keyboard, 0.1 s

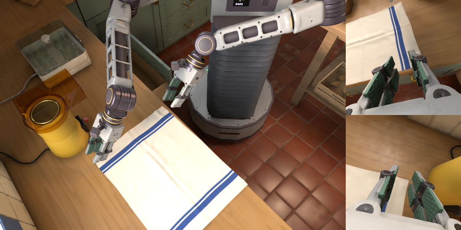R -311 841 376, -48 76 -43, -67 -1 74, 32. L -49 824 575, -51 72 -47, -67 1 74, 32. Camera 907, -5 85 52, 100 6 0

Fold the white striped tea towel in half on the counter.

L> a12 f3 s1
